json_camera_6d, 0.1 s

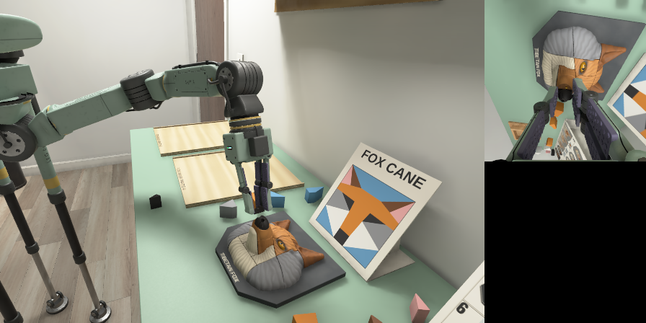R 28 84 551, 14 98 15, 84 -20 50, 22. Base. Camera 1311, 2 -89 -45
{"arm": {"position": [0.028, 0.084, 0.551], "rotation": [-0.517, -0.059, 0.854, 0.845, -0.196, 0.498], "gripper": 0.022}, "base": [0.000, 0.000, 0.000]}

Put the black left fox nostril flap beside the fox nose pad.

{"arm": {"position": [0.028, 0.093, 0.554], "rotation": [-0.522, -0.049, 0.852, 0.841, -0.201, 0.503], "gripper": 0.019}, "base": [0.000, 0.000, 0.000]}
